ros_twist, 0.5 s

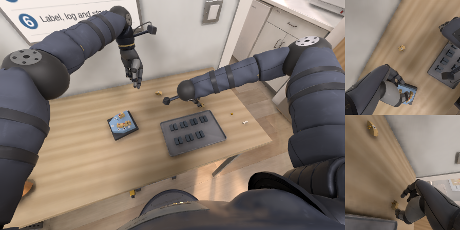R 521 -261 40, -11 -48 -87, 97 -22 0, 20, tips 15 22 124, 15 71 126, 6 44 74, -10 40 66, -21 39 60. L 570 13 165, -76 19 -62, -58 23 78, 12, tips 16 -28 124, 15 -66 126, 7 -43 74, -10 -40 66, -22 -39 60. Base. Camera 121 -20 549, 56 -15 -81, -26 -97 0

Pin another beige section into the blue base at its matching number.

right_twist: {linear: {x: -0.002, y: -0.009, z: -0.016}, angular: {x: 0.00, y: 0.00, z: 0.02}}
right_gripper: {position: 0.020}
right_thumb: {thumb_x: 0.000, thumb_y: 0.000, thumb_z: 0.000}
right_index: {index_x: 0.000, index_y: 0.000, index_z: 0.000}
right_middle: {middle_x: 0.000, middle_y: 0.000, middle_z: 0.000}
right_ring: {ring_x: 0.000, ring_y: 0.000, ring_z: 0.000}
right_little: {little_x: 0.000, little_y: 0.000, little_z: 0.000}
left_twist: {linear: {x: 0.000, y: 0.000, z: 0.000}, angular: {x: 0.00, y: 0.00, z: 0.00}}
left_gripper: {position: 0.012}
left_thumb: {thumb_x: 0.000, thumb_y: 0.000, thumb_z: 0.000}
left_index: {index_x: 0.000, index_y: 0.000, index_z: 0.000}
left_middle: {middle_x: 0.000, middle_y: 0.000, middle_z: 0.000}
left_ring: {ring_x: 0.000, ring_y: 0.000, ring_z: 0.000}
left_little: {little_x: 0.000, little_y: 0.000, little_z: 0.000}
cmd_vel: {linear: {x: 0.000, y: 0.000}, angular: {z: 0.000}}
